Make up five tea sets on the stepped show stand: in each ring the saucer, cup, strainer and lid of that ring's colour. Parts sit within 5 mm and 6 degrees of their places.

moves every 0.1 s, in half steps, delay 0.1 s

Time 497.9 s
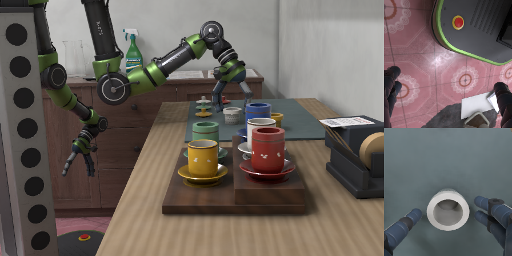C513 R531564606500600501419499558073t500454645i512544646m488545647e440544604 L374652719485595474445470422126t500575645i512426647m488426647e362544694

Rt500509500i500491500m500492500
Rt500513500i500488500m500488500
Rt500512500i500488500m500488500
Rt500502500i500499500m500499500
Rt500505499i500496499m500496499
Rt500510498i500492499m500493499
Rt500513497i500490498m500490498
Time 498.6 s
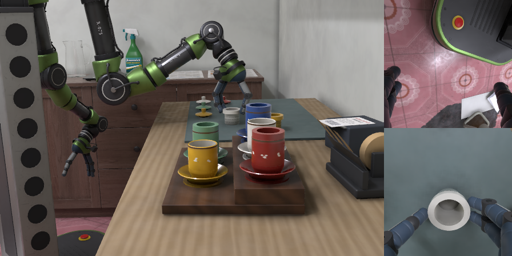C513 R531564606500600501419499558054t500465645i512535646m488535647e439544604 L374652720485595474445470422126t500575645i512426647m488426647e362544694

hold
R499488496500502500500t500513497i500489498m500489498
R499468491t500512498
R499444474499506498500
R499428452497510499500
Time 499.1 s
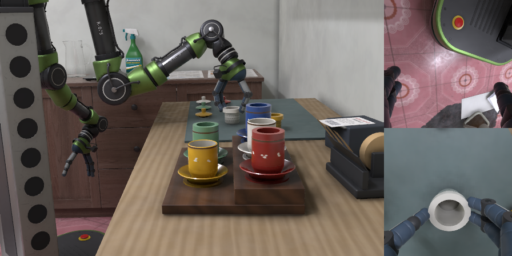C513 R531562605500600501419499559050t500467645i512534646m488534646e440544604 L374652719485595474445470422126t500575645i512426647m488426647e362544694

R500426425498516501500
R502430404500520500500
R501438388500524500500
R501446381498526501500
R502452375497526499500
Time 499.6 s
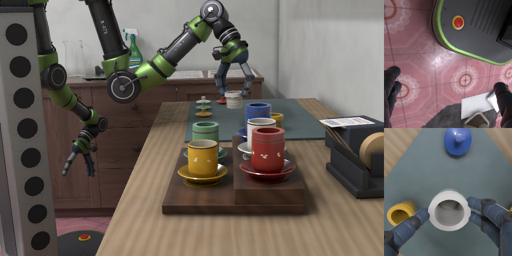C513 R532547589500600501427500568050t500467645i512534646m488534646e449542602 L374652719485595474445470422126t500575645i512426647m488426647e362544694

R502458375497526499500
R501462374500526500500
R501462374500528500500
R501462371498528501500
R501462374497526499500
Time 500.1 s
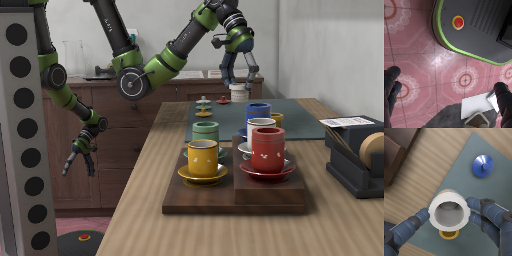C513 R533537561500600501443500582049t500467645i512533646m488534646e460539593 L374652719485595474445470422126t500575645i512426647m488426647e362544694

R501462374497526499500
R501462374499526498500
R501462374500528500500
R501462374500528500500
R501464374497528499500
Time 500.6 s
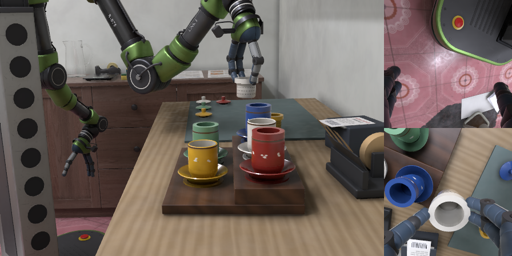C513 R534530532500600501461500592049t500467645i512533646m488534646e471531579 L374652719485595474445470422126t500575645i512426647m488426647e362544694

R500464372497526499500
R500466372497526499500
R500470372499528498500
R499482375499528498500
R500498379499526498500
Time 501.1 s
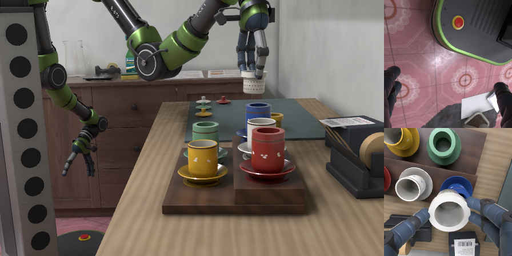C513 R535522503500600500481500598049t500467645i512532646m488534646e479520563 L374652719485595474445470422126t500575645i512426647m488426647e362544694

R502518400497522499500
R500536430497514499500
R500538461497508499500
R499526484
hold
